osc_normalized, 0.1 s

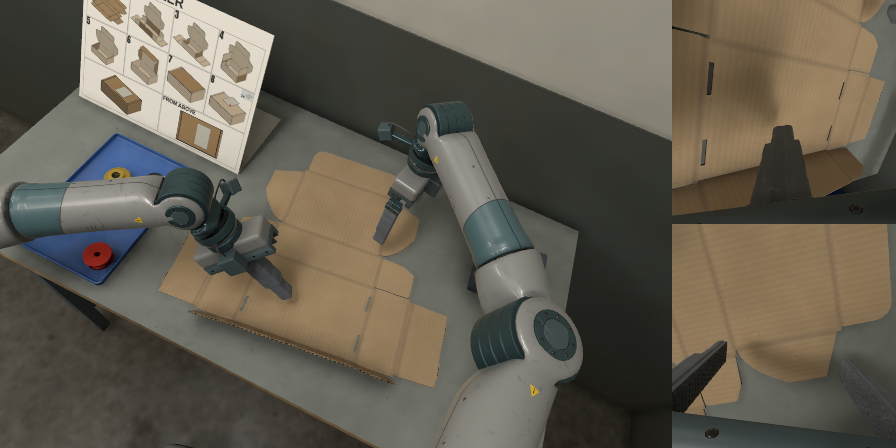R 760 -292 64, -4 1 -100, 90 -43 -4, 128. L 547 -109 53, -9 -62 -78, 26 -77 58, 0. Camera 266 -156 806, 51 -2 -86, 20 -97 14

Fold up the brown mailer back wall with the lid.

[0.004, 0.003, -0.012, 0.000, 0.000, 0.000, -1.00, -0.005, 0.014, 0.000, -0.012, 0.072, 0.072, 1.00]
